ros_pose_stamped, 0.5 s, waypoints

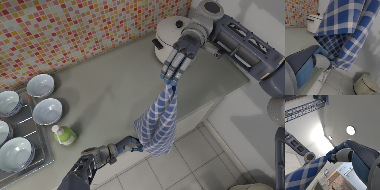R 675 -74 1405, -33 76 -56, -36 45 82, 0, tips 11 39 105, 18 41 105, 3 41 106, -10 39 103. L 664 23 945, -63 -65 -43, -71 70 -3, 0, tips 13 -31 106, 18 -42 106, 4 -40 105, -11 -39 103. Camera 503 102 1759, 42 -23 -88, -49 -87 0
right_pose: {position: {x: 0.6748, y: -0.0736, z: 1.4045}, orientation: {x: 0.247, y: -0.848, z: -0.464, w: 0.059}}
right_gripper: {position: 0.0000}
right_thumb: {thumb_x: 0.0110, thumb_y: 0.0387, thumb_z: 0.1046}
right_index: {index_x: 0.0183, index_y: 0.0412, index_z: 0.1051}
right_middle: {middle_x: 0.0028, middle_y: 0.0410, middle_z: 0.1056}
right_ring: {ring_x: -0.0105, ring_y: 0.0386, ring_z: 0.1026}
left_pose: {position: {x: 0.6638, y: 0.0226, z: 0.9455}, orientation: {x: 0.318, y: -0.783, z: 0.218, w: 0.488}}
left_gripper: {position: 0.0000}
left_thumb: {thumb_x: 0.0127, thumb_y: -0.0315, thumb_z: 0.1055}
left_index: {index_x: 0.0178, index_y: -0.0424, index_z: 0.1056}
left_middle: {middle_x: 0.0038, middle_y: -0.0403, middle_z: 0.1051}
left_ring: {ring_x: -0.0108, ring_y: -0.0386, ring_z: 0.1025}

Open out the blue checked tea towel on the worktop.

right_pose: {position: {x: 0.6988, y: -0.1025, z: 1.4103}, orientation: {x: 0.072, y: -0.900, z: -0.429, w: 0.025}}
right_thumb: {thumb_x: 0.0200, thumb_y: 0.0806, thumb_z: 0.0760}
right_index: {index_x: 0.0140, index_y: 0.0151, index_z: 0.0889}
right_middle: {middle_x: 0.0046, middle_y: 0.0278, middle_z: 0.0975}
right_ring: {ring_x: -0.0104, ring_y: 0.0389, ring_z: 0.1026}
left_pose: {position: {x: 0.6885, y: 0.0581, z: 0.9791}, orientation: {x: 0.361, y: -0.795, z: 0.232, w: 0.428}}
left_thumb: {thumb_x: 0.0195, thumb_y: -0.0757, thumb_z: 0.0759}
left_index: {index_x: 0.0148, index_y: -0.0163, index_z: 0.0906}
left_middle: {middle_x: 0.0044, middle_y: -0.0282, middle_z: 0.0973}
left_ring: {ring_x: -0.0108, ring_y: -0.0392, ring_z: 0.1025}
